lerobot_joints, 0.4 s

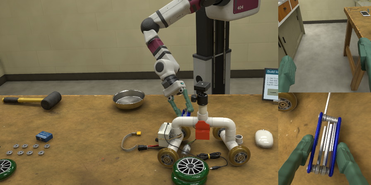R joints -43 54 102 25 -10 90, 266 -539 44, 72 -12 -68, -66 -42 -63, 36. L joints 1 62 51 -33 76 -92, 436 475 228, 71 -68 -21, -64 -74 21, 100. Torso joints 796. Camera 1127 -1280 669, -77 48 -42, 56 82 -9
{"right_j1.pos": -43.3, "right_j2.pos": 54.3, "right_j3.pos": 101.9, "right_j4.pos": 25.1, "right_j5.pos": -9.7, "right_j6.pos": 89.6, "right_grip.pos": 36, "left_j1.pos": 1.4, "left_j2.pos": 61.6, "left_j3.pos": 50.6, "left_j4.pos": -32.6, "left_j5.pos": 76.1, "left_j6.pos": -92.0, "left_grip.pos": 100, "t1.pos": 795.7}

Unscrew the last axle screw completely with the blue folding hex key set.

{"right_j1.pos": -43.1, "right_j2.pos": 53.9, "right_j3.pos": 101.0, "right_j4.pos": 28.1, "right_j5.pos": -7.5, "right_j6.pos": 87.3, "right_grip.pos": 0, "left_j1.pos": 1.4, "left_j2.pos": 61.6, "left_j3.pos": 50.5, "left_j4.pos": -32.6, "left_j5.pos": 76.2, "left_j6.pos": -92.1, "left_grip.pos": 100, "t1.pos": 795.8}
